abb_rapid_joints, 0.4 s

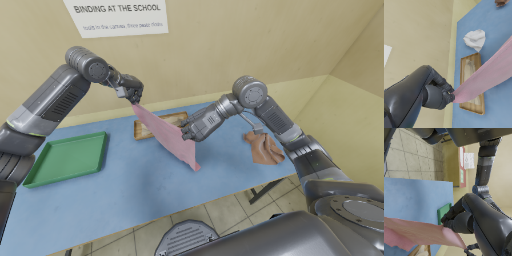R joints 45 44 -27 129 97 -81 -70, 349 -96 321, 51 35 -78, -57 82 0, 0, tips 11 44 125, 22 47 124, 3 52 126, -12 47 122, -28 49 110. L joints 78 26 -57 87 62 -78 -8, 583 79 340, 26 18 -95, -57 82 -1, 0, tips 16 -38 125, 21 -50 126, 4 -46 125, -13 -47 122, -28 -49 109. Torso joints 371. Base. Camera 71 -22 664, 66 -19 -73, -27 -96 0
T_ROB_R: MoveAbsJ [45.4,44.4,-27.0,128.8,97.1,-80.7,-70.0], vmax, fine, tool0;
T_ROB_R: g_MoveTo 0.0;
T_ROB_R: Set_thumb [11.1,43.6,124.8];
T_ROB_R: Set_index [22.0,46.6,124.4];
T_ROB_R: Set_middle [3.3,52.3,125.9];
T_ROB_R: Set_ring [-12.3,46.9,122.0];
T_ROB_R: Set_little [-28.0,49.5,109.5];
T_ROB_L: MoveAbsJ [78.2,26.0,-57.3,87.1,61.7,-77.7,-8.3], vmax, fine, tool0;
T_ROB_L: g_MoveTo 0.0;
T_ROB_L: Set_thumb [15.8,-38.5,124.6];
T_ROB_L: Set_index [21.5,-49.9,125.5];
T_ROB_L: Set_middle [4.5,-46.4,125.3];
T_ROB_L: Set_ring [-12.8,-47.3,121.7];
T_ROB_L: Set_little [-27.6,-49.0,109.4];
Set_torso [371.1];
Set_base [0.0,0.0,0.0];

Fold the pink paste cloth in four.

T_ROB_R: MoveAbsJ [37.0,37.8,-39.5,137.3,76.6,-74.5,-62.7], vmax, fine, tool0;
T_ROB_R: Set_thumb [16.7,60.0,119.3];
T_ROB_R: Set_index [20.4,39.9,121.4];
T_ROB_R: Set_middle [4.1,46.2,123.1];
T_ROB_R: Set_ring [-12.3,46.8,122.0];
T_ROB_R: Set_little [-27.9,49.5,109.5];
T_ROB_L: MoveAbsJ [66.7,39.8,-55.9,101.9,61.0,-72.8,-7.7], vmax, fine, tool0;
T_ROB_L: Set_thumb [16.2,-55.2,118.5];
T_ROB_L: Set_index [20.4,-39.1,121.2];
T_ROB_L: Set_middle [4.6,-43.6,123.9];
T_ROB_L: Set_ring [-12.8,-47.4,121.7];
T_ROB_L: Set_little [-27.5,-49.3,109.4];
Set_base [-0.1,-0.1,0.0];
